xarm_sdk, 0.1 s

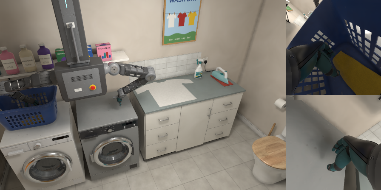R 269 -313 947, 1 -1 -100, 100 1 1, 54, tips 15 12 124, 21 81 125, 4 82 125, -13 82 122. L 400 521 1005, 14 5 -99, 10 99 6, 59, tips 15 -10 124, 21 -84 126, 4 -84 125, -13 -85 121. Base. Camera -1373 -22 2166, 78 -26 -56, -33 -95 -1
right.set_servo_cartesian([269.2, -313.1, 946.8, 179.5, 0.7, 90.6])
right.set_gripper_position(482)
right.move_thumb(14.6, 12.1, 124.2)
right.move_index(21.2, 81.5, 125.1)
right.move_middle(3.5, 81.6, 125.1)
right.move_ring(-12.8, 82.0, 121.7)
left.set_servo_cartesian([400.3, 520.9, 1005.0, 176.6, 7.5, 173.9])
left.set_gripper_position(526)
left.move_thumb(14.6, -9.6, 124.3)
left.move_index(20.9, -84.2, 125.5)
left.move_middle(3.8, -83.8, 125.0)
left.move_ring(-12.7, -84.6, 121.4)
base.move(0.0, 0.0, 0.0)

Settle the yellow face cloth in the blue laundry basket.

right.set_servo_cartesian([269.4, -313.3, 946.9, 179.5, 0.7, 90.6])
right.set_gripper_position(485)
right.move_thumb(14.8, 12.7, 124.1)
right.move_index(21.2, 81.7, 125.1)
right.move_middle(3.6, 80.8, 125.1)
right.move_ring(-12.7, 82.2, 121.7)
left.set_servo_cartesian([409.3, 509.4, 999.9, 175.9, 6.4, 168.1])
left.set_gripper_position(529)
left.move_thumb(14.8, -9.5, 124.3)
left.move_middle(3.9, -83.4, 125.1)
left.move_ring(-12.7, -84.2, 121.4)
base.move(0.0, -0.2, 0.0)
